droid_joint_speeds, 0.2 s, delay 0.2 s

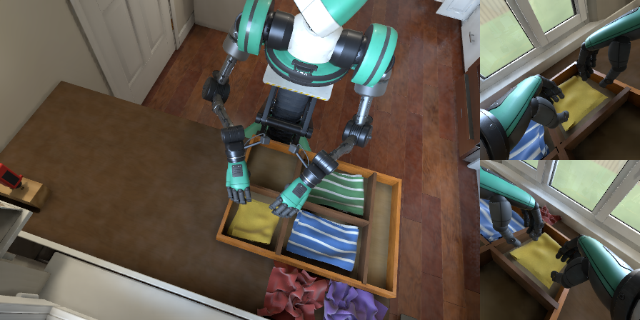R joints 31 19 -24 111 28 -69 21, 557 -56 822, 10 30 -95, 95 27 18, 29, tips 15 25 124, 21 69 125, 4 69 125, -13 68 122, -28 71 109. L joints 29 14 -21 110 25 -71 17, 557 47 822, 10 -30 -95, -95 27 -18, 28, tips 15 -25 124, 21 -69 125, 4 -69 125, -12 -69 122, -28 -70 109. Torso joints 190. Base. Camera 942 -32 1764, -47 -8 -88, -30 95 7

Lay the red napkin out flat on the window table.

[-0.01, 0.05, 0.06, 0.11, 0.01, 0.03, -0.02, 0.70, 0.000, 0.000, 0.000, 0.000, 0.000, 0.000, 0.000, 0.000, 0.000, 0.000, 0.000, 0.000, 0.000, 0.000, 0.000, 0.03, 0.03, 0.05, 0.10, 0.03, -0.03, -0.01, 0.70, 0.000, 0.000, 0.000, 0.000, 0.000, 0.000, 0.000, 0.000, 0.000, 0.000, 0.000, 0.000, 0.000, 0.000, 0.000, 0.000, 0.000, 0.000, 0.00]
